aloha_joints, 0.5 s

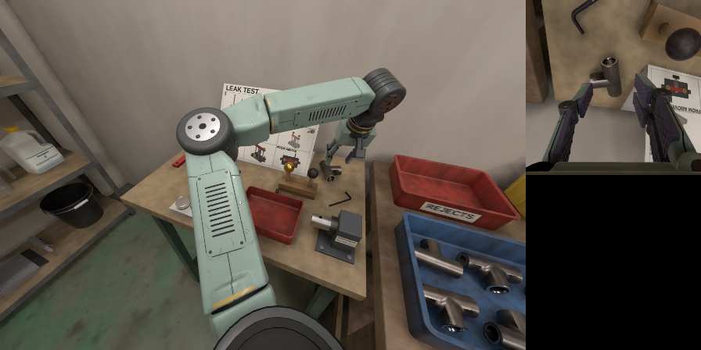R joints -37 111 78 100 86 92 110, 765 -129 132, 34 6 -94, -9 100 3, 54. Torso joints 609. Base. Head 11 41. Camera 238 17 486, 74 15 -66, 20 -98 0
[-0.644, 1.945, 1.367, 1.750, 1.506, 1.604, 1.916, 0.45, 0.609, 0.000, 0.000, 0.000, 0.200, 0.721]

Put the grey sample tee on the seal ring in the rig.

[-0.625, 1.876, 1.421, 1.872, 1.702, 1.582, 1.647, 0.45, 0.608, 0.000, 0.000, 0.000, 0.199, 0.721]
